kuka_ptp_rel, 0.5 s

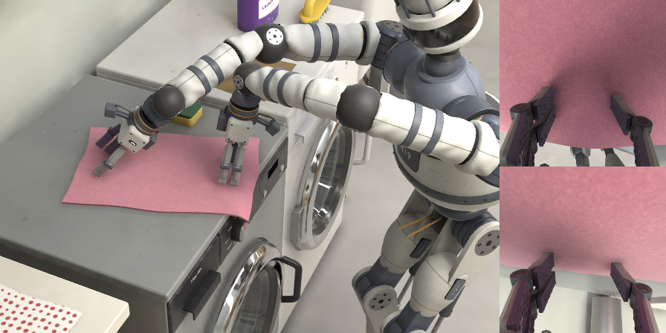R joints 118 11 49 42 -94 -55 -117, 700 -257 25, 58 -35 -73, 42 90 -10, 71. L joints 129 -17 64 59 -61 -70 43, 445 -133 21, 17 -4 -98, -42 -91 -3, 71. Torso joints 414. Camera 920 1227 1161, -28 -73 -62, -94 35 1

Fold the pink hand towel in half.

R: PTP_REL {A1 -1.11, A2 -2.57, A3 -0.48, A4 -4.04, A5 0.71, A6 -2.43, A7 -3.42}
R: GRIP(43.3)
L: PTP_REL {A1 0.30, A2 -0.82, A3 -0.23, A4 -0.75, A5 0.04, A6 -0.67, A7 -0.15}
L: GRIP(43.0)
